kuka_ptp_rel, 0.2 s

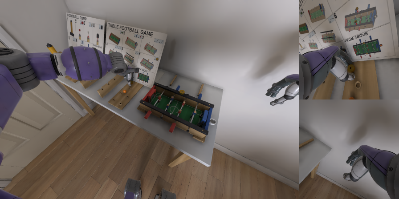R joints 136 78 -106 107 64 -62 52, 541 -393 930, 0 0 -100, 96 -27 0, 34, tips 15 22 124, 23 72 126, 6 72 126, -10 40 66. L joints 112 50 -100 92 46 -57 73, 620 258 805, 0 0 -100, -97 -24 0, 35, tips 15 -22 125, 24 -72 126, 6 -72 125, -10 -40 66. Torso joints 362. Base. Head 14 52. Camera 179 19 1235, 60 15 -78, 25 -97 0

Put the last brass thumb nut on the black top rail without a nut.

R: GRIP(34.3)
L: PTP_REL {A1 -0.14, A2 0.03, A3 -0.02, A4 -0.11, A5 -0.09, A6 0.18, A7 -0.01}
L: GRIP(34.5)
